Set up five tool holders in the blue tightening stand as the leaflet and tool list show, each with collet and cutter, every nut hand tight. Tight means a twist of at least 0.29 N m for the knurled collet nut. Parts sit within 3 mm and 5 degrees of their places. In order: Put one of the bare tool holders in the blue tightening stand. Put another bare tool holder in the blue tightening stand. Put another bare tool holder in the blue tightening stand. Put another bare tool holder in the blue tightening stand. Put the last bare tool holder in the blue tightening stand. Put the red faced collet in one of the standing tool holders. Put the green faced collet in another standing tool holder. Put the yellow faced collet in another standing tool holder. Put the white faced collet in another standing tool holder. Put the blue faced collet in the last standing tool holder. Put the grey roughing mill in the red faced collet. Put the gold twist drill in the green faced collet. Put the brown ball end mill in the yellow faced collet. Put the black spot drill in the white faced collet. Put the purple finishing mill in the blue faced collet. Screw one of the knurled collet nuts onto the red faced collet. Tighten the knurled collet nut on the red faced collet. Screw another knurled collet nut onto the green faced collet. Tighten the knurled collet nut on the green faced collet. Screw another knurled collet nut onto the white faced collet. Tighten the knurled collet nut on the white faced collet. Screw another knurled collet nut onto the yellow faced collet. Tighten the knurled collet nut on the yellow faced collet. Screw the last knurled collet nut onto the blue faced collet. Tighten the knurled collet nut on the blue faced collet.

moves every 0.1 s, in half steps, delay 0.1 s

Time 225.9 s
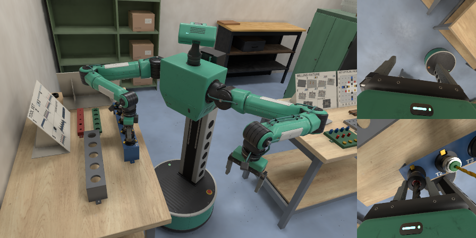C534 R450704509500600499507501600049e385651576 L571666403501600499425501566110e647626455

R502500504502612498500
R502500504502612500500
R502500504502612498500
R502500504500610498500
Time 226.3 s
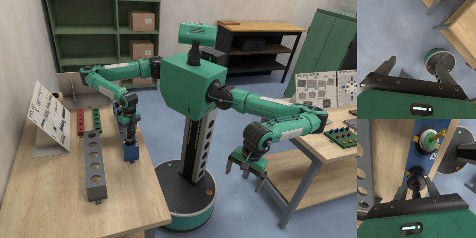C534 R450704509499600500578501563049e385652576 L571666403501600499425501566110e648626455

R502500504500610498500e502504498
R502500504500610498500
R502500504500612498500
R502500504500610498500
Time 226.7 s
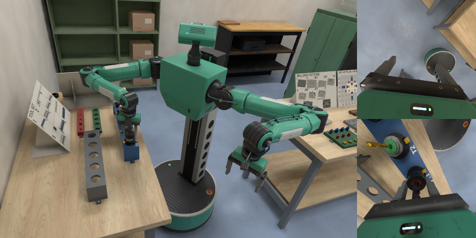C534 R450704509499600500599501486049e385653576 L571666403501600499425501566110e647626455

R502500504500610498500
R502500504500612498500e500510502
R502500502500610498500
R502500502500610498500
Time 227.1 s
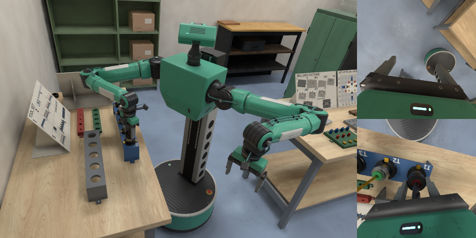C534 R450704509499600500557501418049e385655575 L571666403501600500425501566110e647626455

R502500502498610498500
R502500502498612498500e500508504
R502500504500604500510
R502500504500566500508
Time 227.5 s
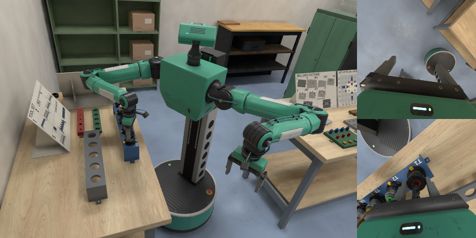C534 R450704509500600500479500402049e386657576 L571666403501600499425501566110e647626455

hold
R500498502
hold
hold
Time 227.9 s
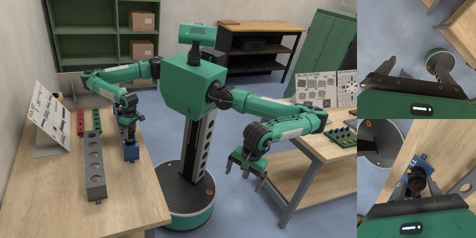C534 R450704509500600500452500413057e386658576 L571666403501600499425501566110e647626455

hold
R500498502498456500500
R500498502498410500500
R498498504500390500500
R498500504500390500500e498486500
